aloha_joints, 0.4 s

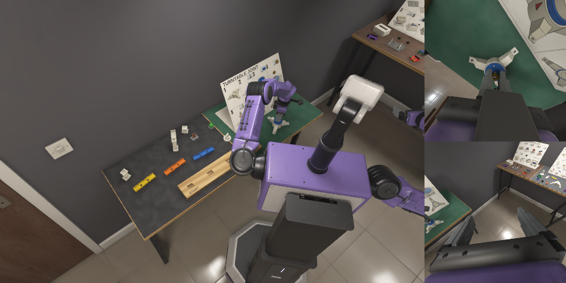R joints 151 115 76 144 45 102 -13, 401 -393 404, 87 -5 -50, 5 -98 19, 94. L joints 115 -3 27 69 133 61 -77, 583 72 60, 0 0 -100, 100 -9 0, 16. Torso joints 762. Base. Camera -487 266 1233, 58 10 -81, 17 -99 0
[2.001, -0.054, 0.475, 1.201, 2.329, 1.069, -1.349, 0.17, 2.641, 2.007, 1.331, 2.512, 0.789, 1.777, -0.226, 1.00, 0.762, 0.000, 0.000, 0.000]

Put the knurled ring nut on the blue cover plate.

[1.978, -0.058, 0.472, 1.189, 2.324, 1.056, -1.342, 0.00, 2.641, 2.007, 1.330, 2.512, 0.789, 1.777, -0.225, 1.00, 0.762, 0.000, 0.000, 0.000]
